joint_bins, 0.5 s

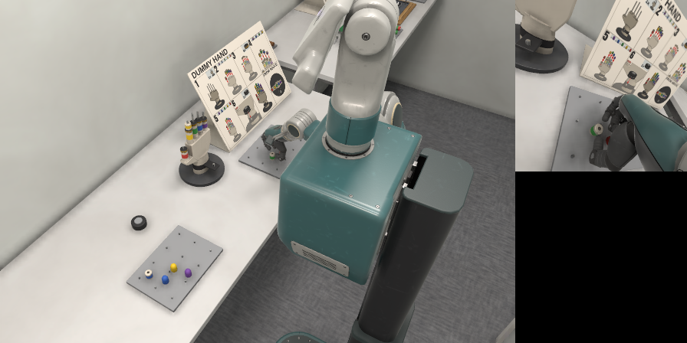R joints -17 27 22 101 23 -56 13, 404 -446 790, 1 0 -100, 91 -42 1, 17, tips 16 25 107, 17 70 107, 6 43 74, -10 40 66, -21 40 59. Torso joints 776. Base. Camera -84 516 1809, 35 -61 -71, -87 -50 0

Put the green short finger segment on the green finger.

130 126 126 121 126 134 126 45 128 128 128 128 128 128 128 128 128 128 128 128 128 128 128 128 128 128 128
